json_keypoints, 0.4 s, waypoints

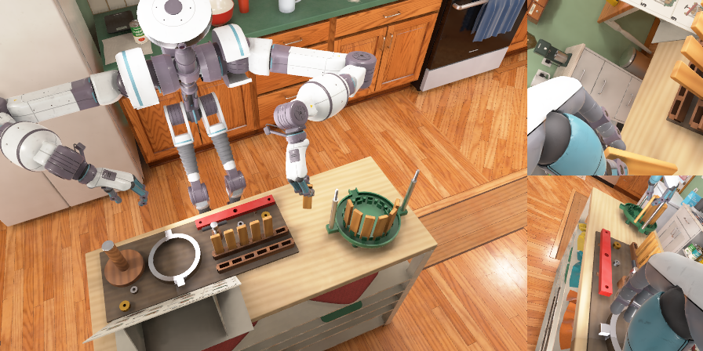R 490 -335 204, 0 0 -100, 35 94 0, 60, tips 21 18 153, 30 98 155, 6 98 154. L 693 233 216, 18 32 -93, -88 48 -1, 7, tips 21 -45 153, 30 -73 155, 5 -73 154. Base. Camera 1389 -124 1252, -60 18 -78, 36 93 -6
{"right": {"points": [490.0, -335.8, 324.2, 475.9, -372.8, 204.0, 504.2, -298.0, 204.3], "thumb": [21.3, 17.9, 153.1], "index": [29.7, 98.1, 154.7], "middle": [5.9, 98.4, 154.2]}, "left": {"points": [670.5, 194.2, 327.3, 680.7, 239.2, 215.8, 704.4, 226.4, 216.0], "thumb": [21.4, -45.3, 153.1], "index": [29.7, -72.6, 154.7], "middle": [5.3, -72.8, 154.3]}, "base": [0.0, 0.0, 0.000]}

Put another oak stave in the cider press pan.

{"right": {"points": [490.0, -336.5, 324.2, 475.7, -373.8, 204.2, 504.0, -299.1, 204.2], "thumb": [21.5, 17.8, 153.1], "index": [29.7, 97.7, 154.7], "middle": [5.9, 98.6, 154.3]}, "left": {"points": [665.7, 354.2, 341.9, 698.9, 384.4, 230.1, 709.5, 367.4, 230.5], "thumb": [22.4, -58.6, 148.8], "index": [29.0, -63.2, 151.7], "middle": [5.7, -68.6, 153.0]}, "base": [0.1, -0.2, 0.000]}
